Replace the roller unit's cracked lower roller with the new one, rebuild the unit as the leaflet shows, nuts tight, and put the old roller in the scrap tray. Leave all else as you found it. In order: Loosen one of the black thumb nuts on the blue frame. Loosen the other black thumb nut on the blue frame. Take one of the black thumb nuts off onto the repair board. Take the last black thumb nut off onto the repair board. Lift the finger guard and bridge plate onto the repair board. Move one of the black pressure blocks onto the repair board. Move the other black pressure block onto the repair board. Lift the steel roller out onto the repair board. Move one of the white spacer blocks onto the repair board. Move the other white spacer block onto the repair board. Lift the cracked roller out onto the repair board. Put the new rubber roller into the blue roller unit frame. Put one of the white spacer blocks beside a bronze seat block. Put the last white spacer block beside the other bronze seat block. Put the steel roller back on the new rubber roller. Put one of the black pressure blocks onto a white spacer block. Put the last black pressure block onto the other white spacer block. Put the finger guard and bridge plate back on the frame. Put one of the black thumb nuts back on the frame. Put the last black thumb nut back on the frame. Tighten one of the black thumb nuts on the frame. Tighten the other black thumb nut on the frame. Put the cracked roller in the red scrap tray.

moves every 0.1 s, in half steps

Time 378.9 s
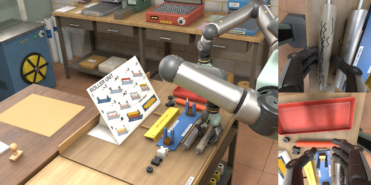C529 R571710627500600500586500449041t500470645i523529647m500528646r477528646e638615650 L565734554491599505415490551035t500527644i523474647m500474647r477474647e522626511

R499498498500510500500 L501476496t500501501
R497500497500518500500 L501474496t500502501m500499500
R495500496498528499500 L501472498r500499500
R493500494498534499500 L501468498
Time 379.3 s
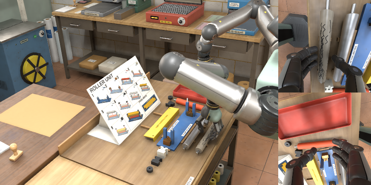C529 R570710627500600499576499435041t500469645i523529646m500528646r477529646e637616650 L565728554491599505415490551038t500528645i523473647m500473647r477473647e522622509

R493502494498536499500 L501458498
R493502494498536499500 L499446498
R493500496498536499500 L497436495
R495500496498536499500 L494434490e507456460
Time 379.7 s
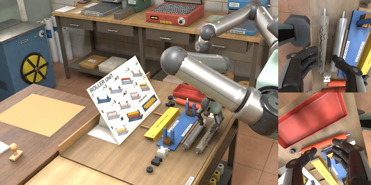C529 R568711626500600497556498417041t500469645i523529646m500528646r477529646e636618651 L564716553491599506415490551038t500528645i523472647m500473647r477473647e523615504

R495502495498536499500 L482442476
R495502495498534499500 L470456465
R493500494498534499500e496502499 L460476456
R495500496498536499500e496502499 L456492450
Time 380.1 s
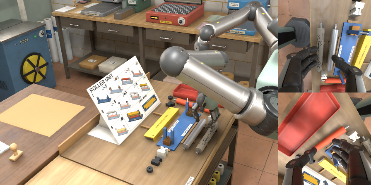C529 R567712626500600496532496405041t500469645i523529646m500528646r477529646e635619651 L557709546491599506415490551038t500528645i523472647m500473647r477473647e522610490

R495502496498536499500 L456498448
R495502496498536501500 L454498448
R495504496498536501500 L454500448
R497502497498536499500 L454498448e502498424
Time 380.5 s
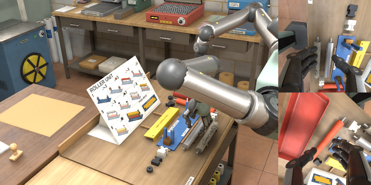C529 R566713625498600494505494400041t500469645i523529646m500528646r477529646e635621652 L547709535492599506415490551038t500528645i523472647m500473647r477473647e518613473

R495502496498534499500 L454498448e512486427
R497502495498534499500 L454498450e509500430
R497502495496536499500 L450500455e502518434
R497502497496536499500 L444502462e502524440
